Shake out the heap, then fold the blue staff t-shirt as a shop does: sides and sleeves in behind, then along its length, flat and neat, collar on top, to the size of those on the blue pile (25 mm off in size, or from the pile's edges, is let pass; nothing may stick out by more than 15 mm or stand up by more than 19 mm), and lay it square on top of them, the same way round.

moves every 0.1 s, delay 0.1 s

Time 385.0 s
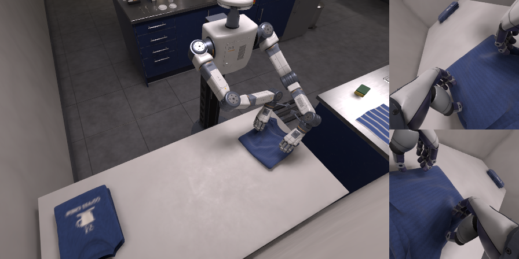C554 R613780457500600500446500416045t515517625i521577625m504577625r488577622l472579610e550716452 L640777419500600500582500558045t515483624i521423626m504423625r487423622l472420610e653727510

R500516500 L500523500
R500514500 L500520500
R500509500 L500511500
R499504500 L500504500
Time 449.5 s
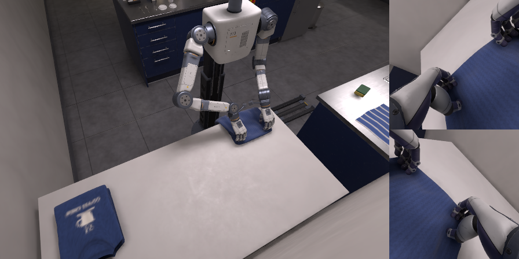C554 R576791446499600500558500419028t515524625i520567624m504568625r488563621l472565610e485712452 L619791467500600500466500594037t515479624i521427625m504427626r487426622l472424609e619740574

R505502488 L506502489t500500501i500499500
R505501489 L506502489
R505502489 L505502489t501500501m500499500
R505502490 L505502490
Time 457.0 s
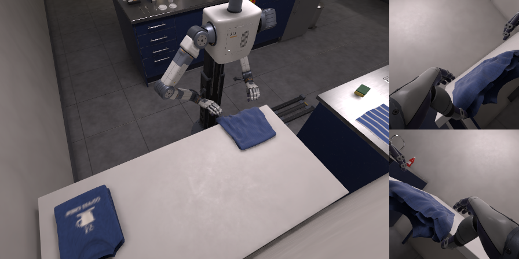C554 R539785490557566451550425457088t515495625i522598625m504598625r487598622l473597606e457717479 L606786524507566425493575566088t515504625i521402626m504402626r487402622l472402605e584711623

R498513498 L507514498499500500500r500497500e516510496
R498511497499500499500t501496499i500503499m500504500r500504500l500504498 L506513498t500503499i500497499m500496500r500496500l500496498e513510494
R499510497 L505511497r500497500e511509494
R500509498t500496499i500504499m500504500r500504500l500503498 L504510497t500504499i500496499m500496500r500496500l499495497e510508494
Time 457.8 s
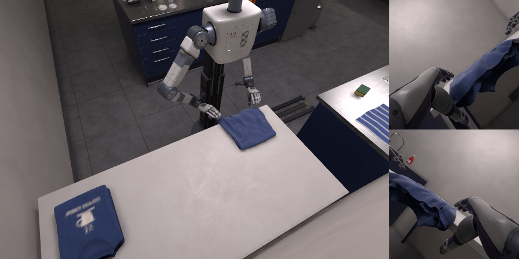C554 R538794488558565450549424458096t515487623i521606624m504606625r487607622l473602603e461721481 L610795521508564424494577564096t515512623i522394624m504394626r488393622l472399604e595718619

R509504491 L502507489496500500500e511511489
R512504488 L502506486496501500500e512512488
R515504485 L503506483496500500500e509513486
R517503485 L502505482497500499500e505512485
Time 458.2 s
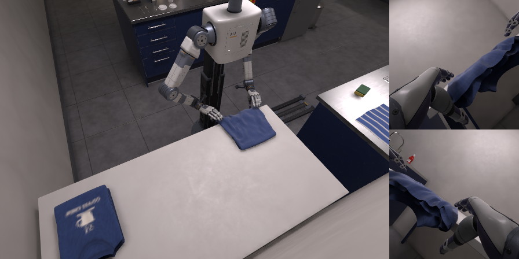C554 R542796485558564450549424458096t515487623i521606624m504606625r487607622l473602604e463722480 L611798517507560421494580560096t515512623i522394624m504394626r488393622l472399604e599723615

R516503485 L501504483497500499500e502511484
R514502487 L501503485496500500500
R511501489 L501502489496500500500
R508501492t500501501i500495502r500495500l499500500 L501501493496500500500t500499501i499502501r500502500l500498499
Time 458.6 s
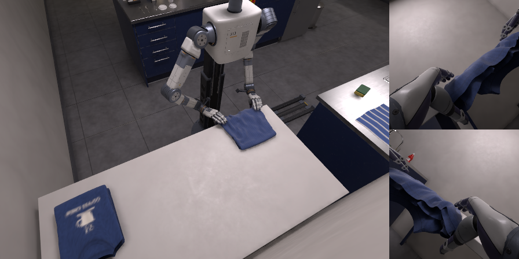C554 R548797479558565450549424458096t515487623i521606624m504606625r487607622l473602604e466723478 L612799510508556418495583556096t515512623i522394624m504394626r488393622l472399604e600727609

R503500497t500506502i500493502m500499500r500492500l499497502 Lt500495502i499506502m500501500r500508500l500502501
R500497500t500512503i500491502m500495500r500492500l500497502 L500497499500500500500t500496501i500504501m500504499r500503500l500499500
R498493501t500512503i500492501r500494500l500497501 L500494501502500500500t500494502i500501500m500503500r500504500l500502501
R498490501t500509502i500494500m500496500l500498501 L500490502502500500500t500498501i500500499m500503500r500501500l499500500
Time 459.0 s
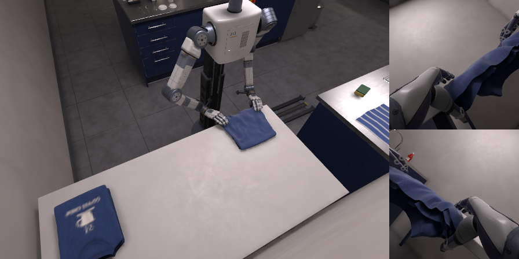C554 R550797477558565450549424458093t515493625i521599626m504604625r487599622l472599605e467723478 L612799508508554416495584553096t515509624i521400626m504395625r488399622l472399604e601728607

R499488501t500508501i500495500m500496500r500497500l500499501 L500487501502500500500t500497501i500497499m500501500r500503500l500502501
R499486501t500502500i500499500m500498500 L500485501t500494501i500498499m500501500
R499486501t500493498i500503499r500498500l500499501 L501484501501500500500t500498500m500504500e505491513
R498486501t500497499i500500499m500499500r500498500 L501485501501500500500t500499499m500505500r500502500l500501500e509491513
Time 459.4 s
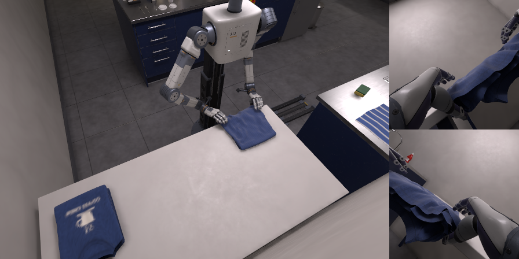C554 R550792477558565450549424458076t515504627i521592626m504599625r487595622l473595607e464721476 L612795509508556417495583556089t515504625i521403627m504398625r488401622l473403606e600725611

R498487501t500494499i500503499r500498500l500498501 L500486501501500500500t500500499m500505500r500502500e507492512
R499489501t500503500i500499500m500497500r500498500 L500488501501500500500t500498499i500502498m500505500r500504500l499501501
R499492501t500501499i501500500m500495500r500501500l499502499 L500490501502500500500t500499500i500497499m500501500r500502500l499498499
R499493501t500501499i500497500m500495500r500499500l500499500 L500491502502500500500t500494501m500502500r500503500l499499500
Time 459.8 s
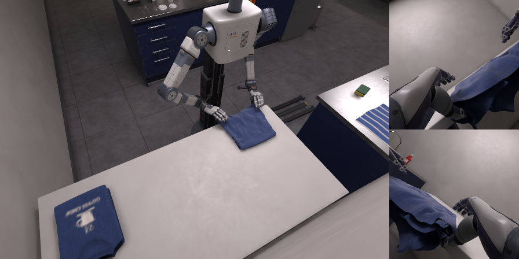C554 R549787478558565450549424458083t515498625i521594625m504598625r487593622l473593608e461718475 L612789509508557418495582557082t515502625i521405627m504404625r488404622l473406607e603722616

R499494502t500501499m500495500 L500492502502500500500t500496500i500500499m500504500r500504500l500502501
R498494502t500504500i500496500m500495500r500496500l500499500 L500493502502500501500i500508499m500505500r500505500l500505502
R498495502t500505500m500495500l499501500 L501493501502500501500t500499499i500509499m500505500r500504500l500503501
R498495501t500503500i500499500m500499500r500494500l499499500 L501493501502500500500t500497500i500503500m500505500r500505500l500503501
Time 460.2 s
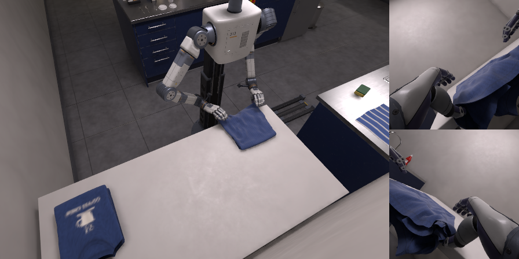C554 R548784478558565450549424458074t515501624i521591625m504591625r487591622l474588609e460717475 L612786510508560420494580560074t515497625i521407626m504408625r488409622l472407608e603719619

R499496501t500507500i500496500m500498500r500494500l499498500 L500494501t500496500i500504500m500505500l500503501
R499496501t500504500i500495500m500495500l500497500 L500495502502500500500i500502500m500501500r500505500l500506501
R499496501t500504500i500495500 L500495502502500500500t500493500i500505500m500501500r500504500
R499497501t500504500i500495500m500495500r500496500l500497500e501498497 L500495502502500500500t500496500i500505500m500505500r500505500l500504500
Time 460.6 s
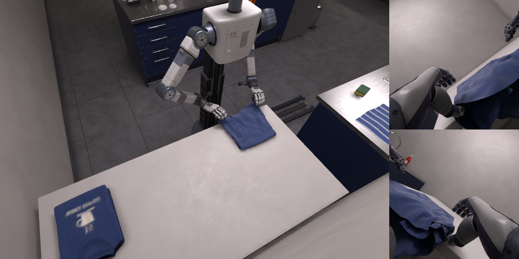C554 R548782479558565450549424458064t515508624i521586625m504587625r487584622l473586610e459716475 L612783510507562422494578562065t515494624i521413625m504414625r488414622l472413610e603717621

R499498501t500504500i500496500m500496500r500497500 L500496502502500500500t500496500
R499498501t500501500i500499500m500499500r500495500l500495500 L500497501t500497500i500504500m500505500
Rt500506500i500497500m500498500r500495500l500495500 L500498501501500500500t500495500i500502500m499500500r500504500l500503500
Rt500502500i500499500r500501500l500501500 Lt500498500m500501500r500501500l500501500
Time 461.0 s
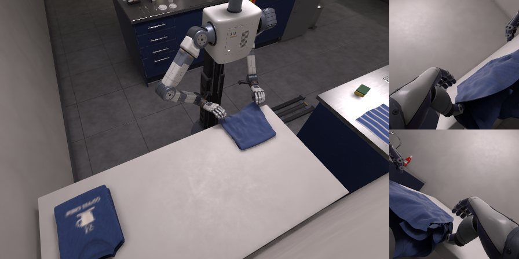C554 R547781479558565450549424458055t515511624i521581625m504582625r487580622l473582610e459715474 L612782511507564424494577564055t515488624i520418625m504419625r488419622l472417610e603715623

Rt500505500i500497500m500498500r500497500l500498500 Lt500496500i500503500m500502500r500505500l500505500
Rt500499500i500501500r500503500l500503500 Lt500501500i501501500m500501500r500498500l500499500
Ri500501500r500502500
Li500499500
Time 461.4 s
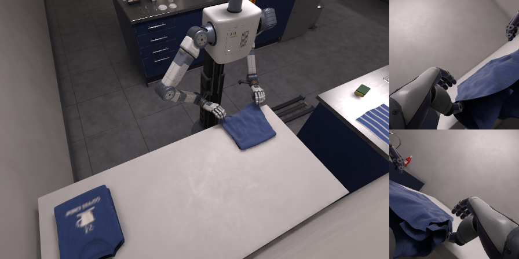C554 R547781479558565450549424458049t515515625i521579625m504580625r487578622l473580610e458715474 L612782511507565424494576564049t515485625i521421626m504420625r488422622l472420610e603715623

hold
Rt500504500i500498500m500499500r500494500l500494500 L500501500t500497500i500502500m500501500r500506500l500506500
R500502501t501509499i500496499m500498499 L500502501t500492499i500505499m500502499
R500503502t500501500i500499500m500499500r500495500 L500502501t500498500i500501500m500501500r500505500
R501503502t500504500i500497500m500497500r500497500l500497500 L500502501t500495500i500503500m500502500r500503500l500503500
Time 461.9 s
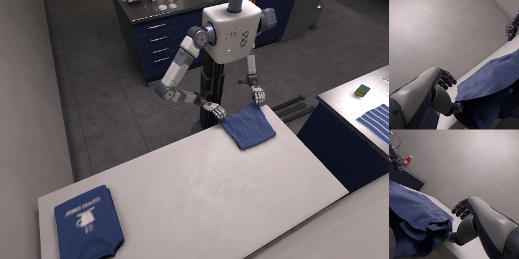C554 R547781480558565450549424458046t515518624i521578625m504579625r487576622l473578610e459716474 L612782512507565424494576564047t515483624i521422625m504421625r488424622l472423610e603715623

R501503502i500496500m500496500 L500502501t500497500i500504500m500504500
R501503502t500503500i500495500m500495500 L500503502t500497500m500505500l500501500
R500503502t500504500i500496500m500495500r500497500l500497500 L500503502t500496500i500505500m500505500r500503500l500503500
R500503502i500496500m500495500 L500503502m500505500
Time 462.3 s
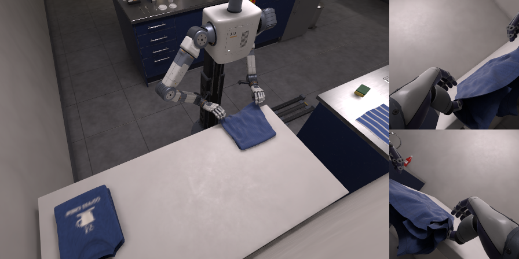C554 R547783480558565450549424458039t515521624i521574625m504575625r487573622l473575610e459717475 L612783512507565424494576564039t515479624i521427625m504425625r488426622l472425610e603715623

R500503502t500504500i500496500m500495500r500495500l500497500 L499503501t500496500i500504500m500505500r500505500l500504500
R500503502t500503500i500496500m500496500l500497500 L499503501t500497500i500503500m500505500
R500503502t500504499i500499500m500499500r500496500l500495500 L500503501t500496500i500504500m500505500r500505500l500505500
R501503502t500504500i500496500m500496500r500497500 L500502502t499499500i500501500m500502500r500504500l500505500
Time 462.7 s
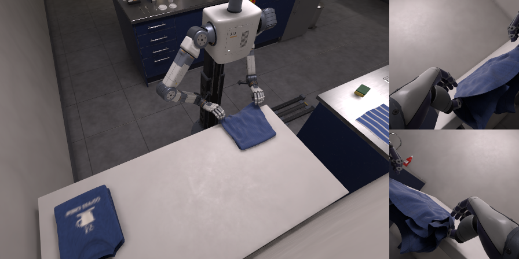C554 R548784481558565450549424458029t515525624i521569625m504569625r487568622l473571610e460717475 L612784513507565424494576564029t516475624i521431625m504431625r488431622l472429610e603716623

R501503502t500504500i500496500m500495500r500495500l500495500 L500503502t500496499i500502500r500505500l500505500
R501504502i500496500 L500503502t500496500i500504500m500504500
R500504502t500504500i500496500m500495500r500495500l500495500 L500503501r500504500l500504500
R500503501i500496500m500496500 L500503501t500497500i500504500m500505500
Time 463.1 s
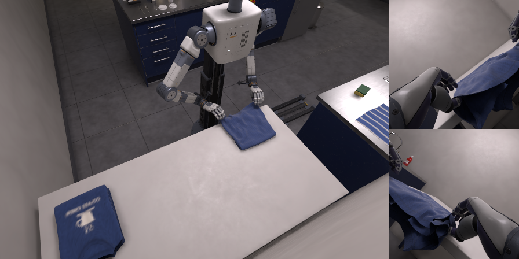C554 R548785482558565450549424458020t515529624i521565625m504564625r487563622l473566610e461718476 L612785513507565424494576564022t515471624i521435625m504434625r488437622l472435610e603716622

R500503501t500504500i500496500m500495500r500495500l500495500 L500503501t500496500i500504500m500505500r500505500l501505500
R501503502t500504500i500495500m500496500r500497500 L500503501t499496500i500504500m500505500
R501503502t499504500i500495500m500495500r500494500l500494499 L500503501t499496500i500505500m500505500r500505500l500506499
R501504502t499504500i500495500m500495500r500494500l500494499 L500503502t500496500i500505500m500505500r500505500l500506500
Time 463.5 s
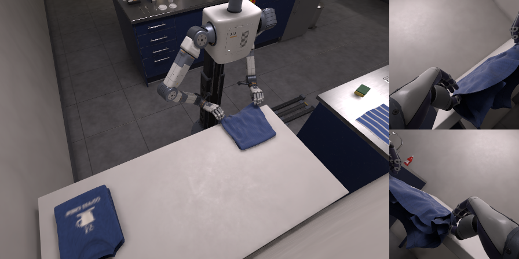C554 R548786483558565450549424458010t516534624i521560625m504558625r487558622l473560610e461719477 L612786514507564424494576564012t515467624i521440625m504441625r488442622l473440610e603716622

Rt500504500i500495500m500495500r500494500l500494500 Lt500496500i500505500m500505500r500505500l500506500
Rt500505500i500495500m500495500r500494500l500495500 L500501501t500496500i500505500m500505500r500506500l500505500
R500500500t500506500i500494500m500494500r500494500l500495500 Lt500496500i500505500m500505500r500506500l500505500
Rt500507499i500493499m500494499l500496500 Lt500495500i500505500m500505500
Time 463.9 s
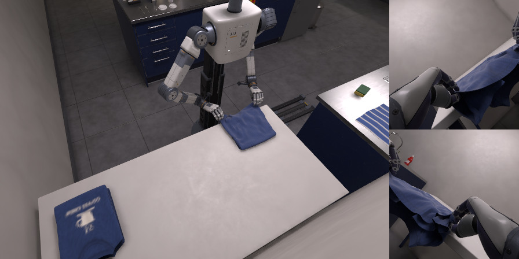C554 R548787483558565450549424458003t515536625i521555626m504553626r487551622l472553609e462720477 L612787514507565424494576564001t515462624i521446626m504447625r488448622l472447609e603717622

Rt500508499i500493498m500494499 Lt500494500i500506499m500505500
Rt501512497m500496498 Lt500492499i500506498
Rt501519494i499492497m501495497 Lt500492497m500503498
Rt502524492i498490496m501493496 Lt501486495i499508497m501505497r500501500
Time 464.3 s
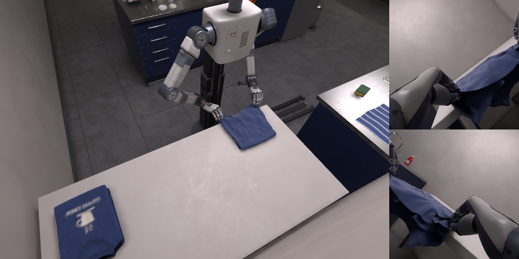C554 R548788483558565450549424458001t515535626i522551626m503551627r487547622l472549609e462720477 L612787514507565424494576564000t515462626i521448626m504450627r488452622l472451610e603717622

Lt501481493i498511496m501506497
hold
Li499511496
hold
R500498499 L500498499
R501492498 L502492499
R501486497 L503486498
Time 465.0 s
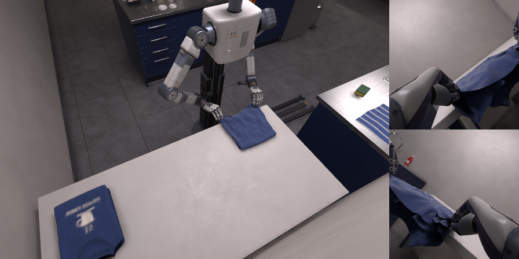C554 R548787483558565450549424458000t514536626i520551626m503551627r487546622l472549609e462720477 L612787514507565424494576564000t516462625i522450626m504451626r488453622l472451610e603716622

R502482496 L504482498
R502480494499499499500 L505480497t501481493
R503478493 L506478496
R503477492 L506477495499500500500
